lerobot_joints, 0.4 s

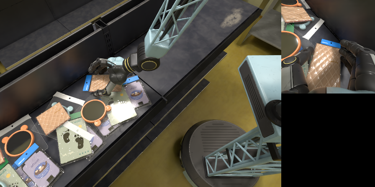R joints -79 46 2 112 -13 -33 83, 165 820 38, 1 81 -58, 98 10 16, 81, tips 0 -59 176, 30 46 178, 0 46 178, -30 55 178. Torso joints 656. Camera -266 609 670, 50 2 -87, 1 -100 -2
{"j1.pos": -79.0, "j2.pos": 46.3, "j3.pos": 1.5, "j4.pos": 111.8, "j5.pos": -13.0, "j6.pos": -32.6, "j7.pos": 83.5, "grip.pos": 53, "thumb_x.pos": 0.0, "thumb_y.pos": -58.9, "thumb_z.pos": 176.1, "index_x.pos": 30.3, "index_y.pos": 45.6, "index_z.pos": 178.0, "middle_x.pos": 0.0, "middle_y.pos": 45.6, "middle_z.pos": 178.0, "ring_x.pos": -30.3, "ring_y.pos": 55.4, "ring_z.pos": 178.0, "t1.pos": 656.2}

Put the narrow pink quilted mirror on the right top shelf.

{"j1.pos": -79.0, "j2.pos": 46.3, "j3.pos": 1.5, "j4.pos": 111.8, "j5.pos": -12.9, "j6.pos": -32.6, "j7.pos": 83.4, "grip.pos": 28, "thumb_x.pos": 0.0, "thumb_y.pos": -30.8, "thumb_z.pos": 172.6, "index_x.pos": 30.3, "index_y.pos": 32.7, "index_z.pos": 175.9, "middle_x.pos": 0.0, "middle_y.pos": 32.7, "middle_z.pos": 175.9, "ring_x.pos": -30.3, "ring_y.pos": 37.4, "ring_z.pos": 176.5, "t1.pos": 656.1}
